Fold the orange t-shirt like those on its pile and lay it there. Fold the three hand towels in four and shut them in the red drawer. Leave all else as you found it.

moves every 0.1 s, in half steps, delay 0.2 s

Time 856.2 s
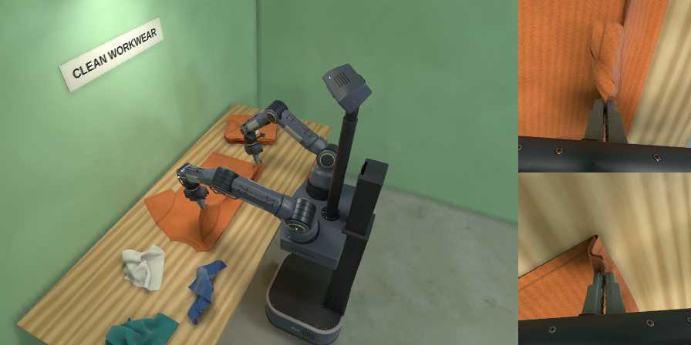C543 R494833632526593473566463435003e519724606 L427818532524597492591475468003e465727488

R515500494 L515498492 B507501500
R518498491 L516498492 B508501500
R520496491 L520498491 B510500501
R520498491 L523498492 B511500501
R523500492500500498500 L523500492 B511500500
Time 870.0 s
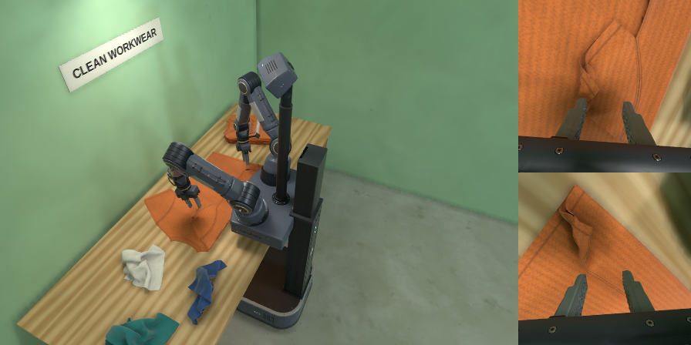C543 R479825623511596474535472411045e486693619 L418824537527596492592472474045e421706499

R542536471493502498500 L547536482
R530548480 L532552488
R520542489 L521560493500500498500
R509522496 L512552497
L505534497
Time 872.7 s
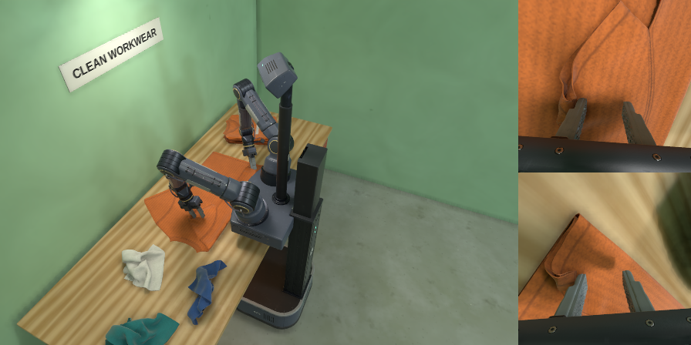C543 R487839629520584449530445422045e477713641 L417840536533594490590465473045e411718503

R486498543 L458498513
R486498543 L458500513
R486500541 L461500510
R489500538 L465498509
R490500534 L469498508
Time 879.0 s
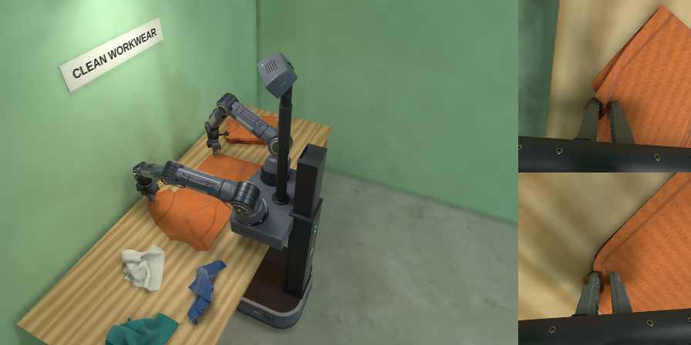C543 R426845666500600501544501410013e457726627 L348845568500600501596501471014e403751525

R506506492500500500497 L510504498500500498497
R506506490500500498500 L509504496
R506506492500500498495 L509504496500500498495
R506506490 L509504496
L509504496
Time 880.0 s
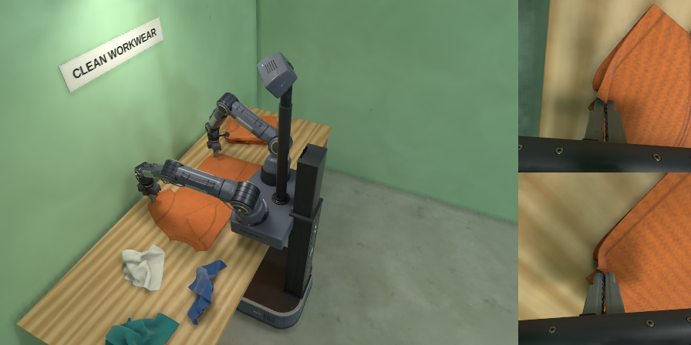C543 R427845664500600501544501410002e457725626 L350845568500600500596500472002e403748524

R505500495498496500500 L506490499500502500500
R505494495500492500500 L508476498
R505488495500488500500 L509458496500502502500
R503480495502484501500 L511446493500504502500
R505476497502480501500 L514440490501504504500
R505476497502480501500 L520442491500504502500
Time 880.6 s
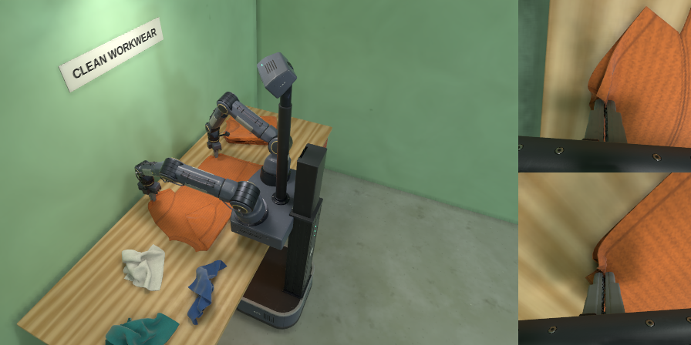C543 R427844664500600501548501412002e458724625 L351841567499600500596501471002e404744522

R507478496502480501500 L528444487500504502500
R511480495503478503500 L535444485500506502500
R515482494503478503500 L541448481
R517482494502480501500 L545452480500504502500e520446466
R515484492502480501500 L546458480500504502500
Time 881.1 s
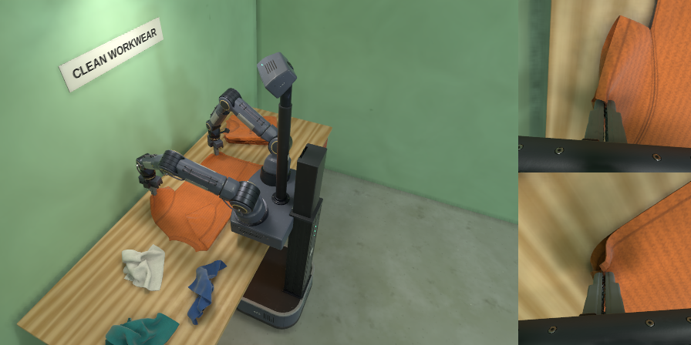C543 R428839663498600503563503422002e462718625 L356827564497600501594504467002e408729517

R516486490500480502500 L548462477501504504500
R516486492500482502500 L552464478500504502500
R519488493502482501500 L554466476500504502500
R518490491502482501500 L556472475502504501500
R518492491500482502500 L557480473502504501500
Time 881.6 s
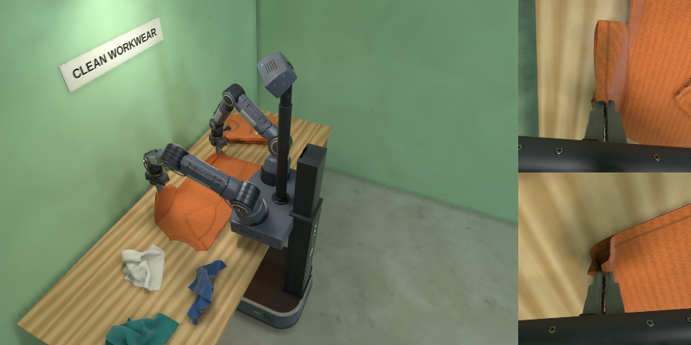C543 R432835661496600504575506435002e466712626 L368816559494600502593506464002e414714508

R519492493500482502500 L557484473500504502500
R521494493502482501500 L557488473500504502500
R518494491503482503500 L557490473500504502500
R520496491501482504500 L559492471500504502500
R520496491500482502500 L559494472500504502500
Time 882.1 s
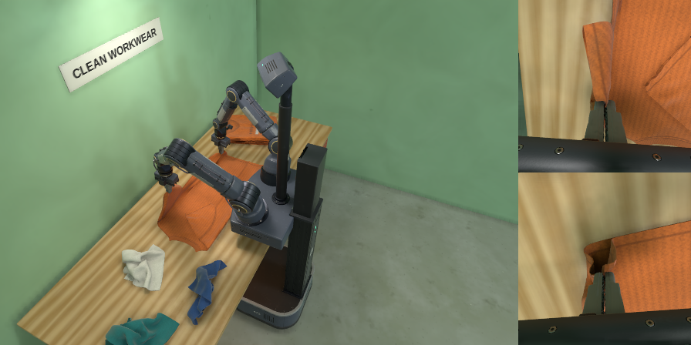C543 R437833659494600504585508448002e471708627 L382811553492600503591509461002e423703501

R518496491500482502500 L559498472500504502500
R518498489500482502500 L561502472500504502500
R520500491500482502500 L561506472500504502500
R520502491500482502500 L559508472500504502500
R518502491501482504500 L557512473500504502500
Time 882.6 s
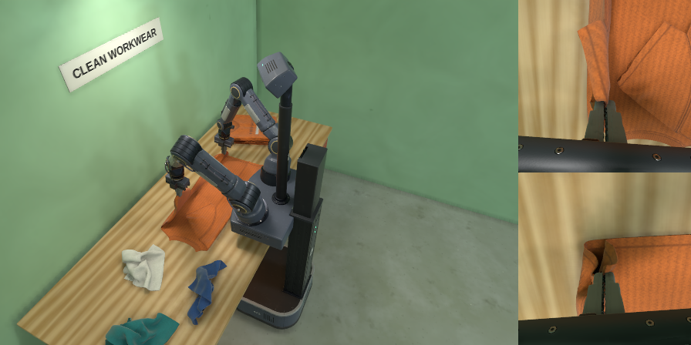C543 R441833657491599504592510462002e476705630 L397810546490599504590511458002e431696496

R519504493501482504500 L555516473502504501500
R518506491500480502500 L556520475502506501500
R516506492500482502500 L548522477
R513504493500486502500 L541522481500504502500
R511504495500490502500 L530518486
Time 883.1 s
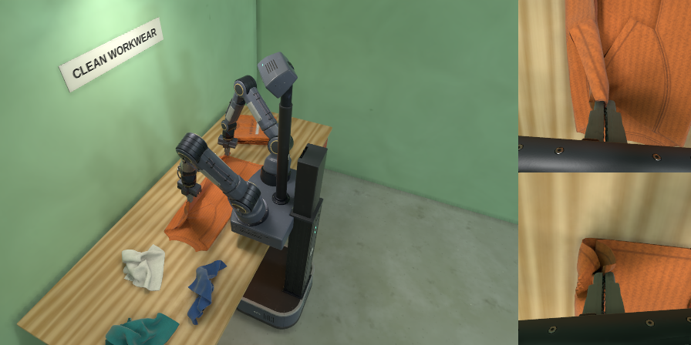C543 R446834655488599503597512477002e480705633 L411814539488599506588513454002e437692494

R509504496500492502500 L524514490
hold
R502500500500498500500 L505502497500502500500
hold
hold
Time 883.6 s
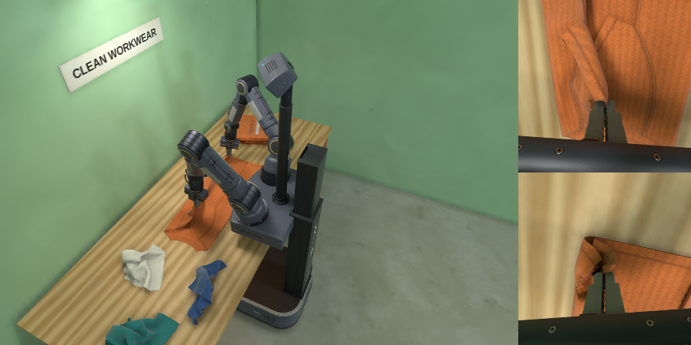C543 R448835654486599502598514486002e482705636 L418818536488599507587514453002e438691497

L502498500
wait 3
R501498498
R497498497 L499500496 B500499499
R492498494500498500500 L498500490500498502500 B499498497
R487498489 L495498487 B498497495
R482498486500496500500 L494498483500498500500 B497495493
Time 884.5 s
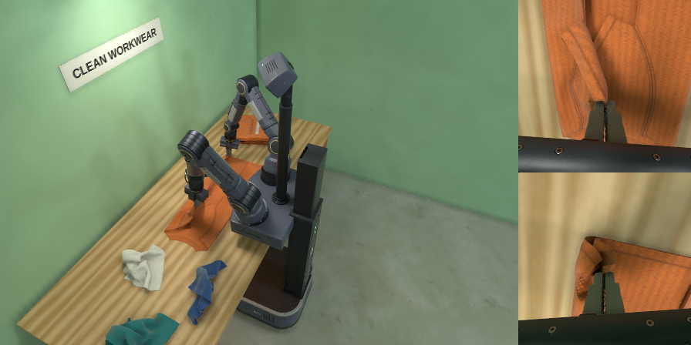C543 R448835654486599502598514486002e482705636 L418818536488599507587514452002e438691497

R477498481 L490498478500496500500 B496494491
R470500479500496502500 L487500474 B496493490
R467500475500494502500 L486498470500496500500 B495492488
R462498473500492500500 L483498467500494500500 B494490486
R457498470500492500500 L482498463498494500500 B493489484
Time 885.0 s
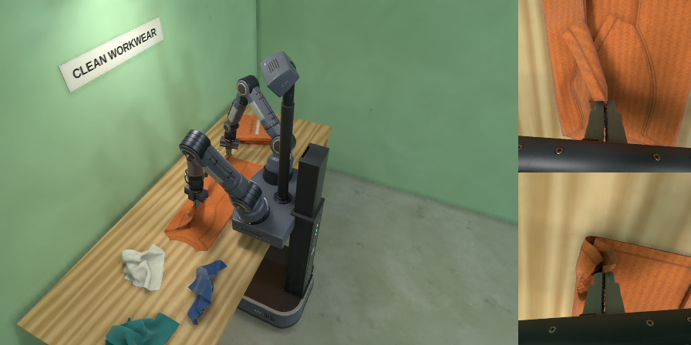C543 R448835653486599502598514486002e483705635 L418818536488599507587514452002e440691498

R454498466500494500500 L484500461498494500500 B493488483
R450500465500494502500 L481500457500492500500 B493488482
R447498462500492502500 L478498454500492502500 B493487481
R444498461500492500500 L477498452500492502500 B492487480
R442498459500490500500 L477498452500492500500 B491486479
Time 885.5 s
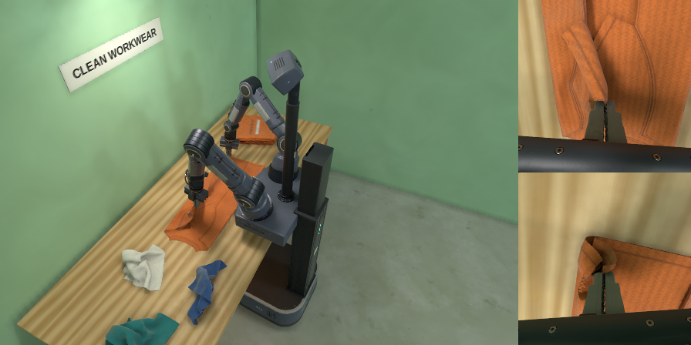C543 R448835654486599502598514486002e487707635 L418818536488599506587514453002e443691500

R442498459500490500500 L477498450500492500500 B491485479
R440498458500492502500 L474498449498492500500 B491485478
R439500456500492500500 L474498449498492500500 B491485478
R442500457500490500500e471518474 L474498449500492500500 B491485478
R439498456500490500500 L474500449500492502500 B491485478
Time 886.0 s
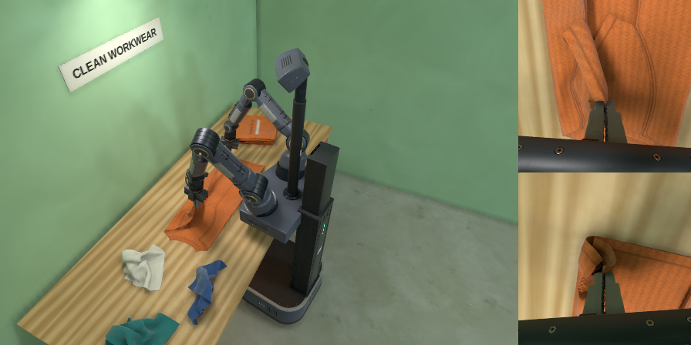C543 R448835654486599502598514486002e492710633 L418818536488599507587514453002e449692502

R440498458500492502500 L477500450500492502500 B491485478
R442498459500492502500 L477498450500492500500 B491485479
R443498461500492502500 L475498451500492500500 B491485479
R447498462500492500500 L478498454498492500500 B492487480
R449498463500492500500 L479498458500492500500 B493488481
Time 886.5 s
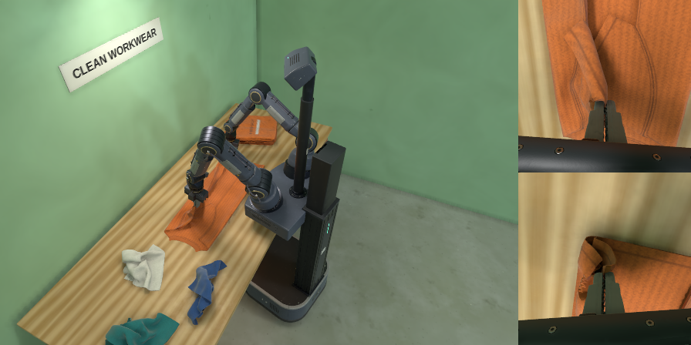C543 R448835653486599502598514486002e499714632 L418819536488599507587514452002e454692506

R452500465500492500500 L479498460500492500500 B493488483
R457500470500494500500 L484498463500494500500 B493488484
R462498473500494502500 L487496466499496502500 B494490485
R467498477500494502500 L488498470500496502500 B495491487
R468498479500494500500 L487498474500496500500 B495492489
